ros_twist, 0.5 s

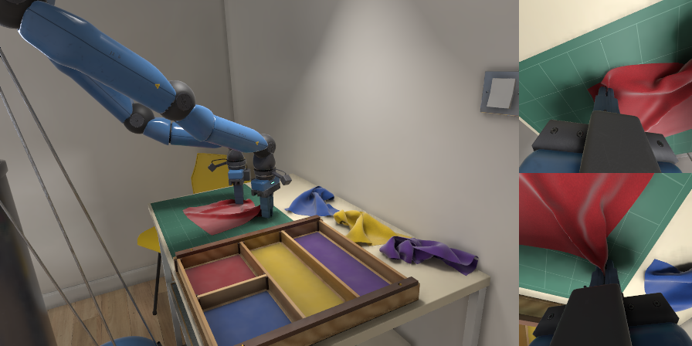R 618 -63 812, -1 0 -100, 86 52 0, 6. L 585 104 807, -1 -2 -100, -50 -86 2, 2. Base. Camera 195 -1021 1286, 37 88 -31, 91 -41 -7

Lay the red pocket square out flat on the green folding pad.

right_twist: {linear: {x: 0.000, y: 0.000, z: 0.000}, angular: {x: 0.00, y: 0.00, z: 0.00}}
right_gripper: {position: 0.000}
left_twist: {linear: {x: 0.008, y: 0.016, z: -0.001}, angular: {x: -0.01, y: 0.01, z: 0.00}}
left_gripper: {position: 0.011}
cmd_vel: {linear: {x: 0.000, y: 0.000}, angular: {z: 0.000}}
